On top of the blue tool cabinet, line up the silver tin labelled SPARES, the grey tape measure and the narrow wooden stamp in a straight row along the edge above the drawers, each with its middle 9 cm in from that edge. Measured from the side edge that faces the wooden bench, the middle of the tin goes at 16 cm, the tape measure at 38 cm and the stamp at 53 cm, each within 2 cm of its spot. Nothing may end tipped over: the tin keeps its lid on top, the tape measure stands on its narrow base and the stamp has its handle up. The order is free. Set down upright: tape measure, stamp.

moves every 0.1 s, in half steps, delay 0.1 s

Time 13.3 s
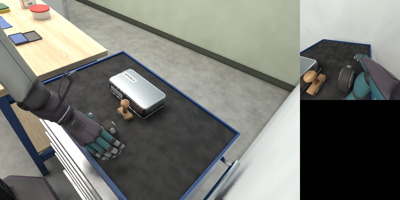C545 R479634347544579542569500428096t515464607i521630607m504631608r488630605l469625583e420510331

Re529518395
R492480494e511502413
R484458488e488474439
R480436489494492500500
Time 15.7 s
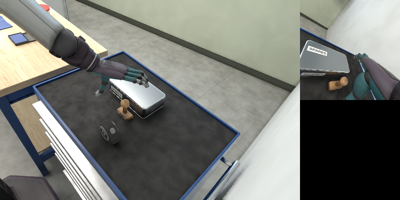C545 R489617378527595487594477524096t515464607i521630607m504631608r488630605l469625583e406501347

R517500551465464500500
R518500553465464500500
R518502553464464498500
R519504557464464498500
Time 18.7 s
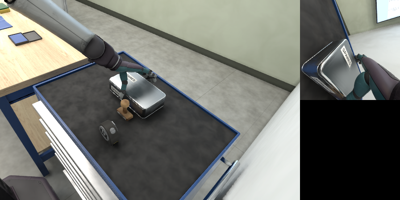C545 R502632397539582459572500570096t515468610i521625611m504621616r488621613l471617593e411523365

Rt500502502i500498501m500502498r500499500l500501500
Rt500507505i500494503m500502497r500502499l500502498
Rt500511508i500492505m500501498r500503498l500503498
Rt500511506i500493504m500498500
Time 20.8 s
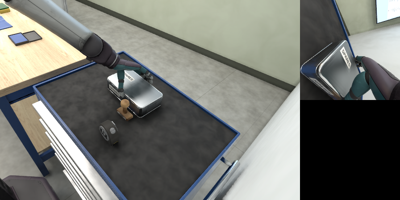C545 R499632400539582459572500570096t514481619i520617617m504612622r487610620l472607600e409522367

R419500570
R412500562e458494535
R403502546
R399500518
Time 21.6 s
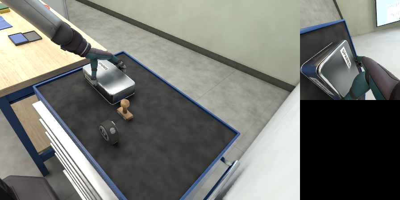C545 R468632411540582459572500570096t515481619i520617617m504612622r487610620l472607600e397513372

R419502424
R418502422t500505501m500493501r500499501
R421502424
R426502428
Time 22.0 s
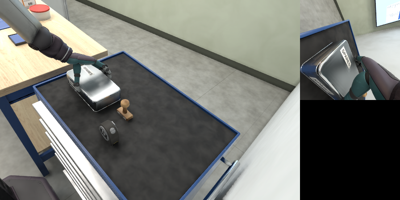C545 R455632399540582460572500570096t515482619i521617617m504612622r487609620l472607600e394507368

R434502434
R448500445498502501500
R460500458
R475502472t499505502m499492502r501499500
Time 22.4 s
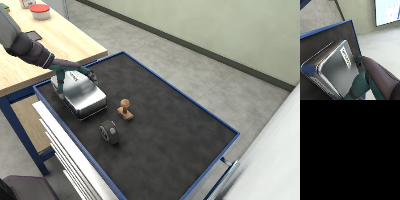C545 R446632390540582459572500570096t516482619i521617617m504612622r487609621l472607600e393504366

hold
hold
hold
Rt498506502r501498501
hold
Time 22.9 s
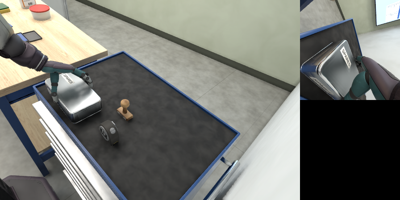C545 R443632387540582459572500569096t515481619i520617617m504612622r487609621l472607600e392503365

R499500496t498503501i500497502m500496501r501499500
Rt501500500i500500501m500501500r500500499
R499498496t501498499i500502499m500502499r500503498l500502498
Rt501496497i500503497m500504497r500505497l500504497
Rt501491494i500507493m500511491r500516489l500510492
R499496498t502486489i501512489m500509492r501514490l499512489
R496486501t499491492i501507494m500510492r501510493l499509492
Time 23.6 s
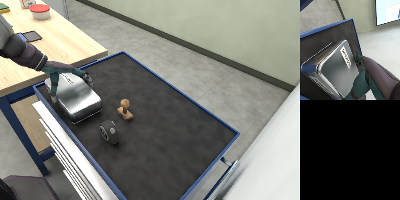C545 R443632387539582459572500569096t516473615i520624612m504620617r487619614l472614595e392503365

R492468507t499496496i501501499r500506496l499506494e498480478
R486452510e492466467
R483438513i500498502r500502498l500502498
R485446513
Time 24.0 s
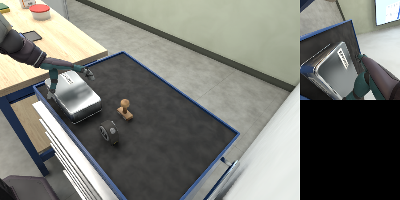C545 R442627388539582459572500569096t515467609i521627609m504627611r487628608l470622587e390498361

R488464510
hold
hold
hold
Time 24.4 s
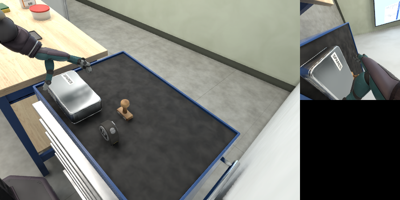C545 R440621390539582459572500569096t515467609i521627610m504627611r488628607l470623586e388495359

hold
hold
R501498496
hold
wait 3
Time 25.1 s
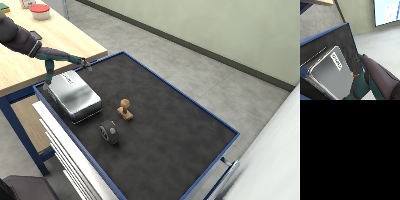C545 R440621390539582459572500569096t515467609i521627610m504627611r488628607l470623586e388495359

R525498493502500499500t500506505i500488509m500488509r500489509l502489510
R554496486t500512508r500488509
R591494477506500498500t500512508i500487509m500488509r500488509l501490509
R612492470508500500500i500487508m500488507r500487508l500491507
R629490465508500500500i500488507m500488506r500488506l500489508
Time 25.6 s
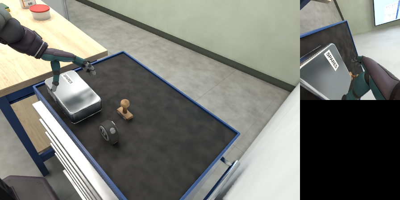C545 R450620388540582460572499569096t515478617i521614619m504615620r488615617l472612596e393496356

R635488464508500500500t500502502i500487505m500488504r500487504l500490507
R628490466508500500500t500504502i500487502m500489501r500488501l501491505
R614492470508500498500t500507504i500490501m500488500r500488500l501494503
R593492476t500508504i500488500m500488500r500489500l500495502
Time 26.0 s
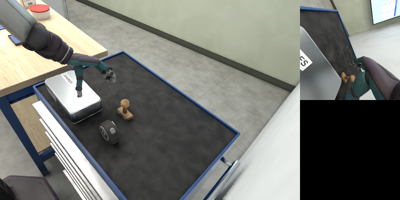C545 R471619383539584463572496569096t515482620i521597626m504600625r488599622l472599605e401498350

R572492483506500498500t500511504i500488500m500488500r500488500l500499501
R547494488t500512502i500496500m500495500r500495500
R527496492t500510501i500496500m500495500r500495500l500492503
Rt500512500m500497500
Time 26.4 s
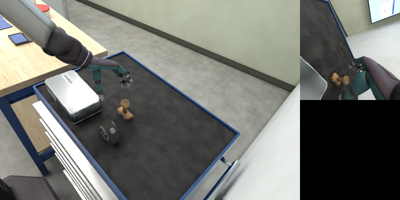C545 R483618380540585465572494569077t515495624i521587626m504588625r488587622l472597606e405500348

Rt500512500l500491503
Rt500503500l500496501
Rt500506501i500495500m500497500
Rt500501500i500499500m500499500
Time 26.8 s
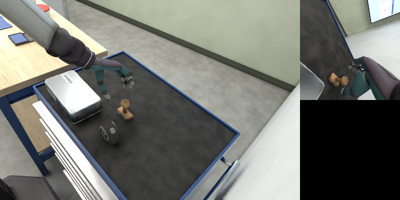C545 R484618380540585466572494569064t515506624i521585626m504585625r488585622l472588609e405501348

Rt500508500i500498500m500499500
Rt500502499i500502500m500501500
Rt500502500i500499500m500499500
R496498499t500499500i500502500m500501500
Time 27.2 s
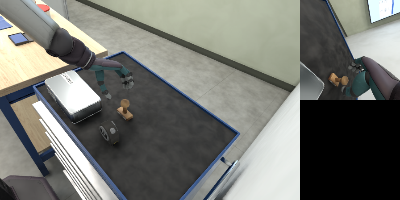C545 R484618380540585466572494569059t515510625i521583626m504584625r488585622l472587609e405501348

hold
Rm500501500
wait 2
R504520493t500502500r500495500l500496500
R511542486t500506500i500497500m500498500
R519568480500498500500t500501500i500499500m500499500
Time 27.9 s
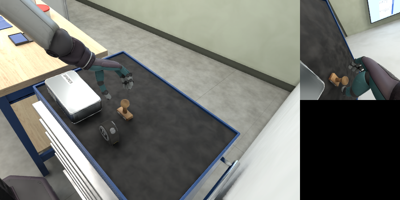C545 R485621379540585466572494569058t515511625i521584626m504584625r488582622l472583610e407502348

R523578479t500506500i500496500m500498500
R524578476t500501500m500497500
R520572477t500505500m500499500
R515556481t500499500m500498500
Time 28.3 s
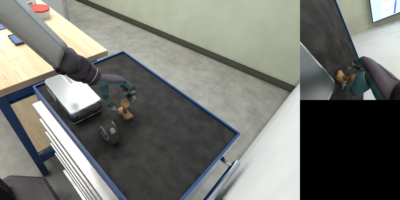C545 R489634375540585466572494569051t516515625i521580626m504581625r488581622l472583609e416512346

R511542486
R506522492
Rm500499500
R498502499
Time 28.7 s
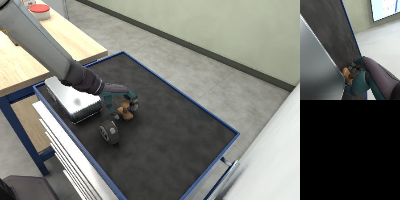C545 R491639374540585466572494569051t515514625i521580626m504581625r488581622l472583609e420516345

hold
hold
Rt500505500i500495500m500495500r500495500l500496500
hold
Ri500495500m500495500r500495500l500496500
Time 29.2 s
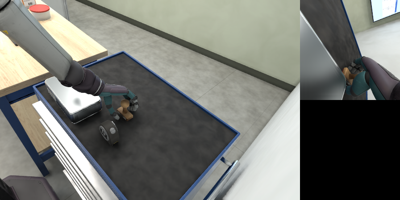C545 R490639374540585466572494569047t515516625i521578626m504578625r488578622l472581609e420517344

Rt500504500i500494500m500495500r500495500l500496500
Rt500504500i500494500m500495500r500495500l500496500
Rt500504500i500494500m500495500r500495500l500496500
Rt500505500i500494500m500495500r500495500l500496500
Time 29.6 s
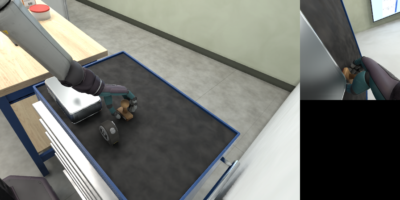C545 R490639374540585466572494569034t515522625i521570626m504571625r488571622l472575609e420517344

Rt500505500i500494500m500495500r500495500l500495500
Rt500505500i500494500m500495500r500495500l500495500
Rt500501500i500499500m500498500r500495500l500495500
Rt500508498i500495498m500499499r500494500l500492500
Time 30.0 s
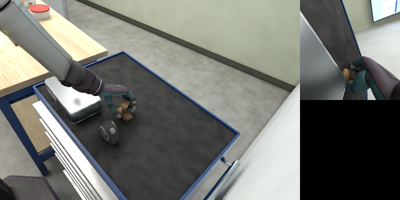C545 R490639374540585466572494569027t515524625i521566626m504567626r488565622l472569609e420517344

Rt501515496i500492497m500497498
Rt501520494i499489497m500496498
Rm500495498
Ri499488497m500494498
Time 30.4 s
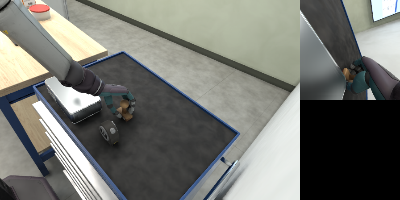C545 R490639374540585466572494569025t515527624i521567626m504568625r488561622l472563609e420517344

hold
hold
R498486499
R498472499
R498458499
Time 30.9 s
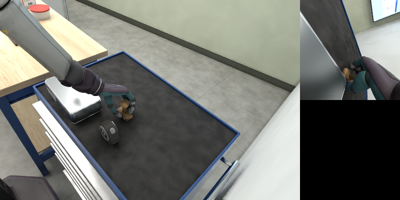C545 R491638374540585466572494569025t515527624i521567626m504568625r488561622l472563609e419515344

R498454501
R498464501
hold
R498492499
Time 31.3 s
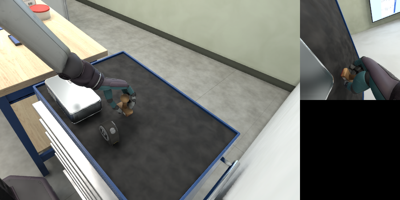C545 R490632374540585466572494569025t515527624i521567626m504568625r488561622l472563609e416511344

hold
hold
R499472496
R501446489
R506418471
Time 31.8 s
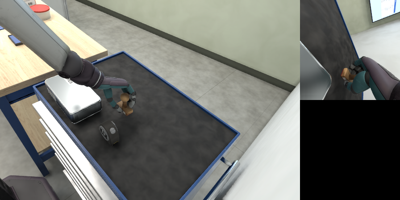C545 R491630374540585466572494569025t515527624i521567626m504568625r488561622l472563609e416510344

R512412448
R521426416
R528452391
R533478373
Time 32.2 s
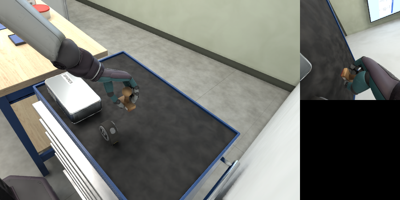C545 R494616362540585466572494569025t515527624i521567626m504568625r488561622l472563609e410500335

R534492369
R535500366
R534506369e523518376
R534520371
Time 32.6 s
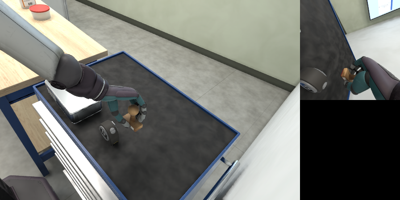C545 R499616343540585466572494569025t515527624i521567626m504568625r488561622l472563609e413499321

R531538380
R522566408
R515584439
R505590467
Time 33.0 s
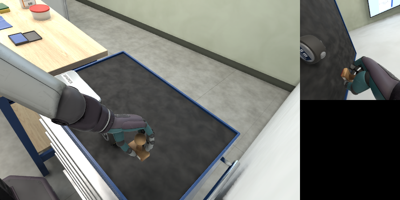C545 R505625324540585466572494569025t515527624i521567626m504568625r488561622l472563609e420509299

R503582482
R498566492
R497548497
R496528499
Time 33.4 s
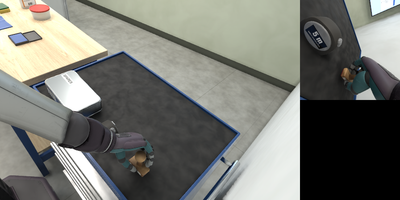C545 R505637322540585466572494569025t515527624i521567626m504568625r488561622l472563609e424517296

hold
hold
hold
Rt501512497i500490497m500495499
Rt500504499i500497499m500498499
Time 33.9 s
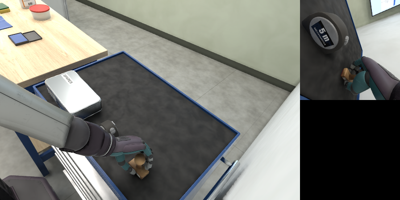C545 R505639322540585466572494569025t515527624i521567626m504568625r488561622l472563609e426520295

R496496501t500499500i500501500m500501500r500501500l500501500
R496494501t500497500i500504500m500504500r500504500l500504500
Rt500496500i500505500m500506500r500506500l500506500
R496492501t500486500i500515499m500513500r500514500l500519500
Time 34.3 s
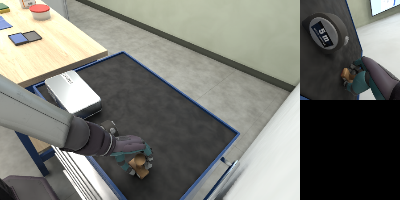C545 R505639322540585466572494569032t515524624i521570626m504571625r488564622l472566609e426520295

R491480505t500489500i500512500m500510500l499517500
R486462510i500508500r500511500l501513499
R478440517t500498500i500501500r500508500l501504499
R471420521
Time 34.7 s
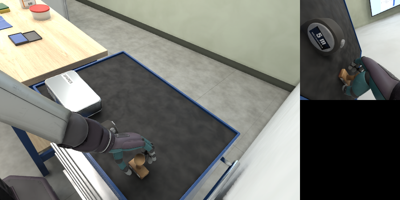C545 R504634323540585466572494569053t515513624i521581626m503581625r488578622l472583609e424515297

R463404524e448418528
R457392523e436410530
R449390517e426410524
R444394508
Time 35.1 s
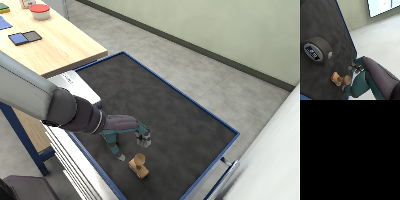C545 R499620326540585466572493569053t515513624i521581625m503581625r488581622l473583609e417505300

R444406500
R446418495
R455434495
R461448497
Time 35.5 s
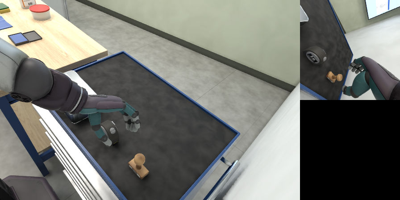C545 R490605327540585466572493569053t515513624i521581625m503581625r488581622l473583609e404491302

R474464497
R483478499
R491488498
hold
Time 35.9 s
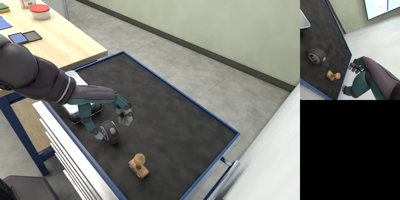C545 R486599326540585466572494569053t515513624i521581625m503581625r488581622l473583609e396486303

hold
hold
hold
hold
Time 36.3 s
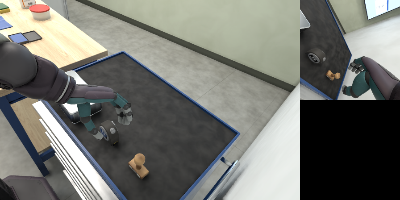C545 R486599326540585466572494569053t515513624i521581625m503581625r488581622l473583609e396486303

hold
hold
hold
hold
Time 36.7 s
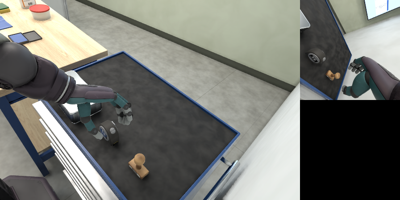C545 R486599326540585466572494569053t515513624i521581625m503581625r488581622l473583609e396486303

done
